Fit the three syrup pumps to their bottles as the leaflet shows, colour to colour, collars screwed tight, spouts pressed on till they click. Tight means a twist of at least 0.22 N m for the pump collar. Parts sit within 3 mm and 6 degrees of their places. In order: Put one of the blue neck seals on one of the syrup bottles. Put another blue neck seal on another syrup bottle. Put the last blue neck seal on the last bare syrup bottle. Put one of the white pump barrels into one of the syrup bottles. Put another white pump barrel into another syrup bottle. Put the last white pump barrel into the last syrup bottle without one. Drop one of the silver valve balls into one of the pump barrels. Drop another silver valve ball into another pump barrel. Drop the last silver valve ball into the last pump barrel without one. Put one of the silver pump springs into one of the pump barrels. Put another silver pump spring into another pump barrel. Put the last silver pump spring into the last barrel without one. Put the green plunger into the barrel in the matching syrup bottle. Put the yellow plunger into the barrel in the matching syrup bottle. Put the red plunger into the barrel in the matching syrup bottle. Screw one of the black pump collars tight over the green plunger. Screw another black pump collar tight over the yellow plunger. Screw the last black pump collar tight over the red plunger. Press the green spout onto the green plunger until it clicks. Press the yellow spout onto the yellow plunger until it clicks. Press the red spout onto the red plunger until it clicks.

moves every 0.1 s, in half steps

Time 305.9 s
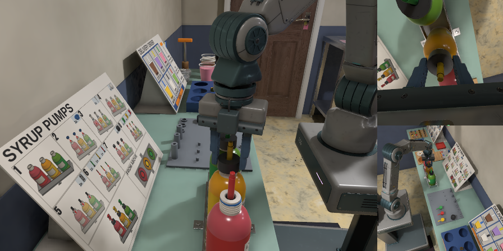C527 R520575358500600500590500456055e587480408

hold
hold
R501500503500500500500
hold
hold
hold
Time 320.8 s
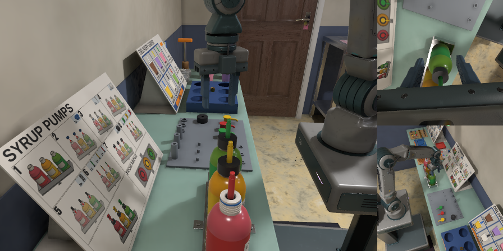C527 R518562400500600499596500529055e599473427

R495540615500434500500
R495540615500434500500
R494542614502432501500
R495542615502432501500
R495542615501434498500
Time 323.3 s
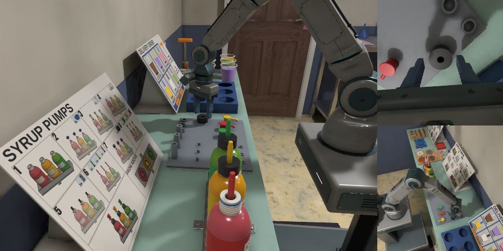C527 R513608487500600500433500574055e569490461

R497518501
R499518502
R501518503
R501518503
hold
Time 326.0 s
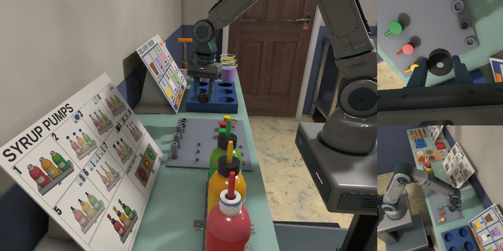C527 R514586477499600501408499539042e582480454

R502444400499444497500
R503456393499444497500
R503466389500444500500
R504468387499444502500
R504468387498444499500
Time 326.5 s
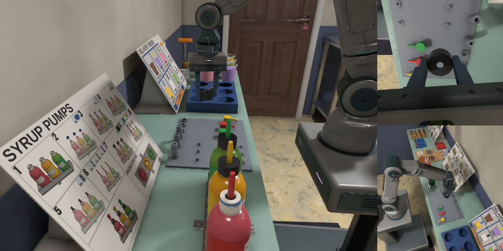C527 R514575452500600501400500495042e592475444

R503468389498444499500
R503468389498444499500
R504468387500444500500
R504468387500446500500
R503470389498446499500
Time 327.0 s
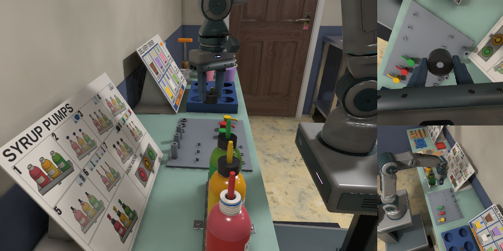C527 R515566423500600501415500448042e596473438

R503468389498444499500
R503468389498444499500
R504468387500444500500
R505470390500444500500
R505470390498444499500
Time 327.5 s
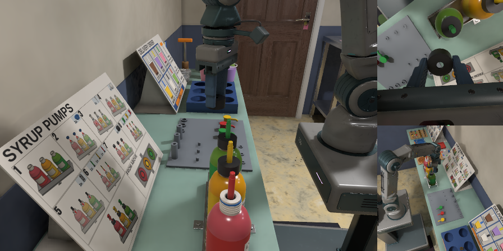C527 R516557393500600501450501414042e593474433

R505468390498444499500
R503468389498444499500
R503468389499444502500
R503470389499444502500
R505470390498446499500
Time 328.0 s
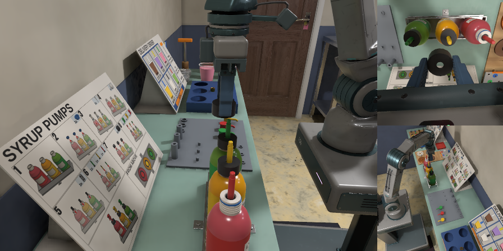C527 R516549364499600501497501400042e582479426

R504478392498446499500
R504492401500448500500
R506520417500452500500
R503548437498458499500
R501574465497464501500
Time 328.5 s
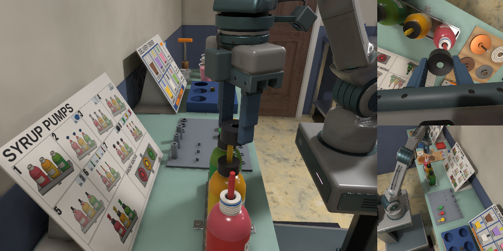C527 R517547338500600501542501409042e569488414

R500586485497468501500
R501574498498480499500
R498552504500492500500
R499526506
hold
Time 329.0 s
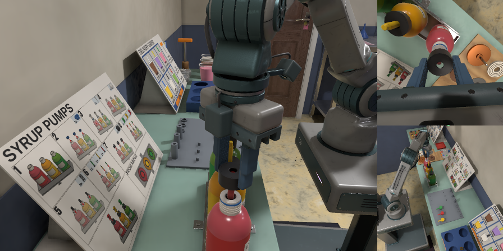C527 R517564334500600501558501419042e565492413

R500502504
hold
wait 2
R502498505
R501496507
hold
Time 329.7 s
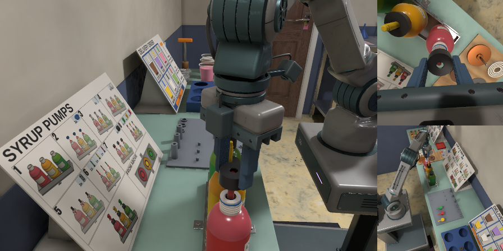C527 R517564335500600501558501418042e565491413

R500500504
hold
hold
R500504504
R500508504
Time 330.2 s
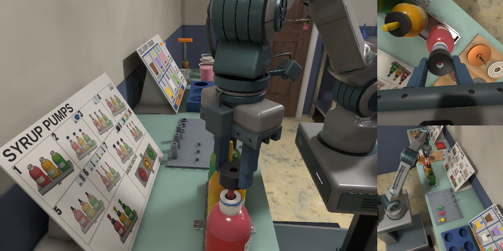C527 R517564335500600501558501418042e565491413

R500512504
R500512504e488522464
R500512504
R503512503
R502512505
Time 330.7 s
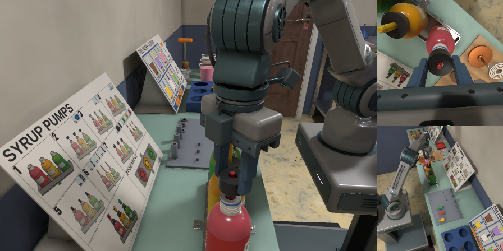C527 R517567335500600501558501418042e565491413

R500512504
R500512504
R501512503
R500512504
R500512504
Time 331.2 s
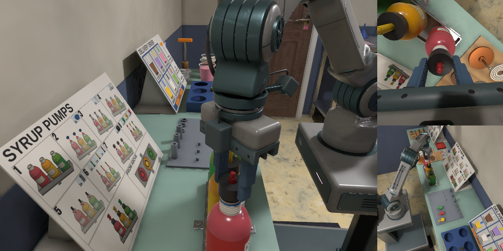C527 R517570335500600501558501418042e564492413

R500512504
R501512503
R501512503
R500512504
R500512504
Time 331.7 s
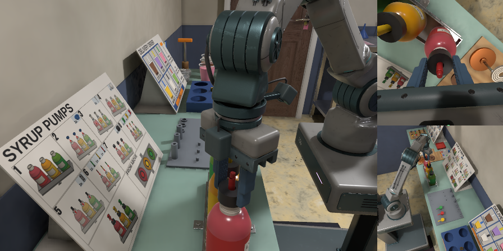C527 R517573335500600501558501418042e564493413

R500512504
R500510504
hold
hold
R500506504500550500500
R500504504500600500500
